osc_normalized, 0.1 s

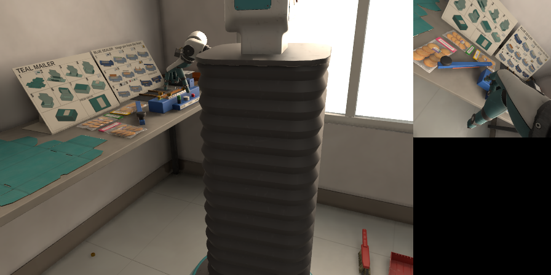R 400 -307 918, 1 0 -100, 98 -21 1, 72, tips 15 -13 123, 15 106 124, 6 44 74, -10 40 66, -21 39 60. Base. Camera -212 985 1277, 32 -86 -38, -94 -33 -5

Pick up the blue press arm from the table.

[0.000, 0.000, 0.000, 0.000, 0.000, 0.000, -0.50, 0.000, 0.000, 0.000, 0.000, 0.000, 0.000, 0.000, 0.000, 0.000, 0.000, 0.000, 0.000, 0.000, 0.000, 0.000, 0.032, -0.093, 0.076]
